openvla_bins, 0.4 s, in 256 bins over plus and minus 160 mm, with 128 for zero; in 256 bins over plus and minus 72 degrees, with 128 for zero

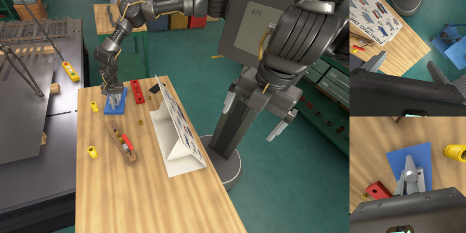R -345 -94 1019, -6 65 76, -100 1 -9, 9. L 180 11 426, -6 65 76, 74 54 -40, 110. Base. Camera 1635, 6 -65 -76

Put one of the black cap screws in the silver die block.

128 127 127 128 128 128 55 128 128 128 128 128 128 255 128 128 128
